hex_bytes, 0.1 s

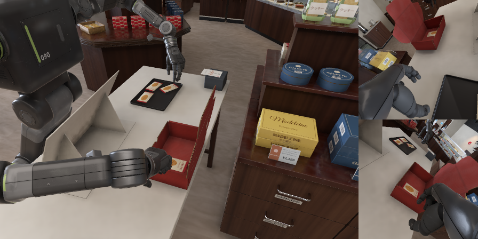R -74 529 404, 3 99 10, 31 -10 94, 25, tips 15 19 124, 15 74 125, 6 44 75, -10 40 66, -22 39 60. L -33 520 1009, -8 100 -4, -46 0 89, 65, tips 15 -7 125, 24 -87 126, 6 -87 126, -10 -40 66, -21 -39 59. Base. Camera 1470, 0 62 78, 100 -1 0

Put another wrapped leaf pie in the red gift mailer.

800800800800800800BC38008008008008008008008008008008008008008008007A38FF8517FD818788539800800800800800800800800800800800800800800800800800800
